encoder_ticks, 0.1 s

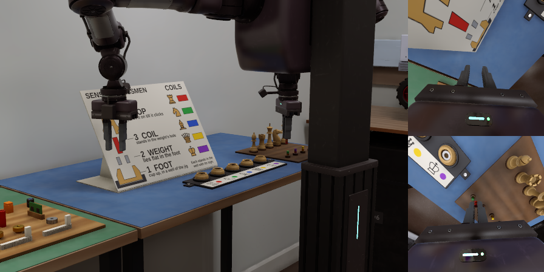R joints 90 79 -121 117 -61 -14 64, 339 -351 76, 0 0 -100, 86 -50 0, 7. L joints 98 76 -120 120 -70 -9 72, 360 327 126, 0 0 -100, -87 -50 0, 28. Torso joints 811. Base. Camera -912 1190 429, 72 -67 -18, -68 -73 0
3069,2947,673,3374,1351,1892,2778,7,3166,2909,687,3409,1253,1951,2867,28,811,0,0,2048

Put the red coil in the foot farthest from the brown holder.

3042,2863,693,3422,1339,1861,2906,0,3166,2910,688,3409,1253,1951,2866,28,811,0,0,2048
